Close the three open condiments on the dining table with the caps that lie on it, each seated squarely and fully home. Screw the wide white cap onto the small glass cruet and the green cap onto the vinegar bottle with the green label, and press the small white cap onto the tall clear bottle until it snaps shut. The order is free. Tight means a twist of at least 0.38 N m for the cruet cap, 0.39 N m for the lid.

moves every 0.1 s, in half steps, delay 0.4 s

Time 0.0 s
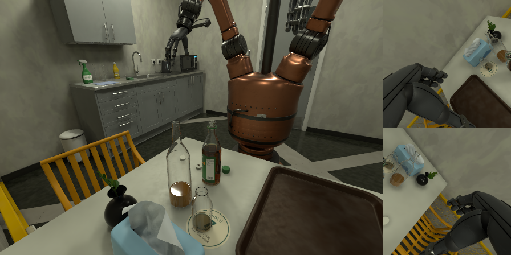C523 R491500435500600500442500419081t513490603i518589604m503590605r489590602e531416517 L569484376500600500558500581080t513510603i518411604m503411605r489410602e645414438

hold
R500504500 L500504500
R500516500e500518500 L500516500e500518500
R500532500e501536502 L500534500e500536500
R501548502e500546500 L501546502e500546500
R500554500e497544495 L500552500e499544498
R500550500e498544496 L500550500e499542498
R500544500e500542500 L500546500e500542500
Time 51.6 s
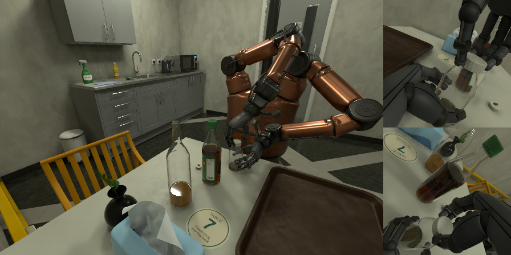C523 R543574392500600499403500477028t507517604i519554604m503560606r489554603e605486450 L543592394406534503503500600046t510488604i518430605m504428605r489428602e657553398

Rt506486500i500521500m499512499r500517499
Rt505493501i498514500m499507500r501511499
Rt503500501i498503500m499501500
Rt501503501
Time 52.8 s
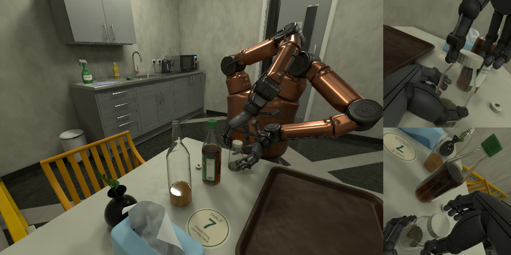C523 R543573392500600500402500478057t512504605i518574605m503574606r490574602e605484451 L544592393406534501501500600046t515488605i518429605m504429605r489430602e656554398

R430492535500474500500 L496484488
R422510533500470500500 L492480472
R422526524500468500500 L491482457
R426542510500468500500 L488486436
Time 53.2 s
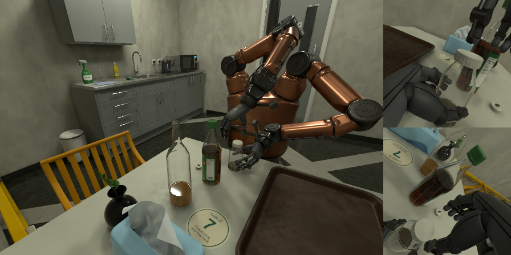C523 R538566394500600499404500471057t512504605i518574605m503574606r490574602e600475453 L544592393406534501501500600046t514488605i518429605m503429605r489430602e656553398

R431552498500468500500 L488490423
R441558488500470500500 L487492416
R451562485500474500500 L487494416e487486489
R466560484500482500500 L482494416500498500500
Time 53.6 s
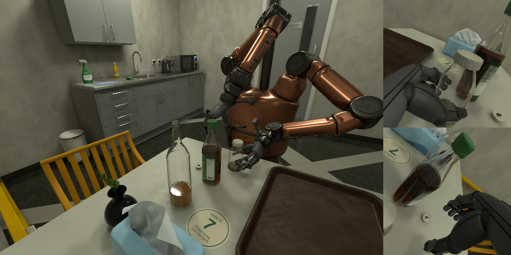C523 R521569400500600500413500450057t512504605i518574605m503574606r490574602e578467449 L542588386406534501501500600046t513488605i518429605m503429605r489429602e655548395

R478556485500488500500 L477494419500496500500
R488542486498492501500 L466494425500494500500
R494528492 L459498431500492500500
R498512496499498498500 L451498433500490500500
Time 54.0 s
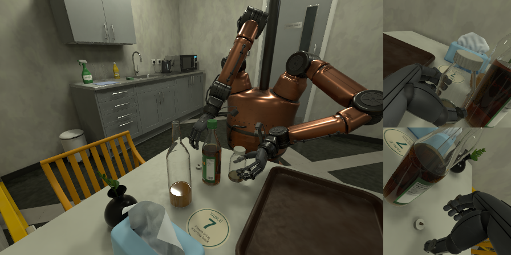C523 R509582398500600500425500434057t512504605i518574605m503574606r490574602e559474443 L539587368406534501501500600046t513488605i518429605m503429605r489429602e653544392

L446498434500490500500
R500500500 L444496435498490501500
L444496439500488500500
L443498444499486498500
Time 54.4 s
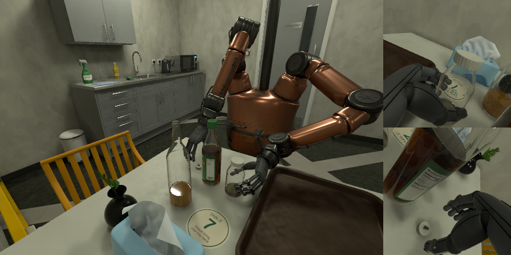C523 R507590395500600500429500430057t512504605i518574605m503574606r490574602e555480441 L531587352406534497497499600046t513488605i518429605m503429605r489429602e641543389

L440502453499482498500
L445510466500482500500
L455516483500484500500
L472520495500488500500
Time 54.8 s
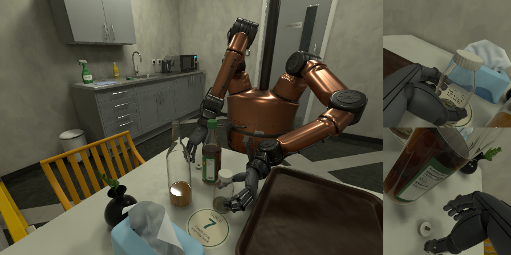C523 R507590395501600500429500430057t512504605i518574605m503574606r490574602e554480441 L519586338407534490489499599046t513488605i518429605m503429605r489429602e624542389

L487518500500492500500
L496514500
L498508501
L501504502
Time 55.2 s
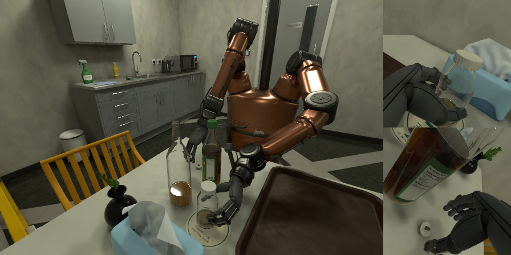C523 R507590395501600500429500430057t512504605i518574605m503574606r490574602e554480441 L508589331408534479478499598046t513488605i518429605m503429606r489429602e608545395

hold
hold
hold
R500506500t501503500i500496500m500495500r500495500 L500500500t500485498i500508500m500505500r501502500
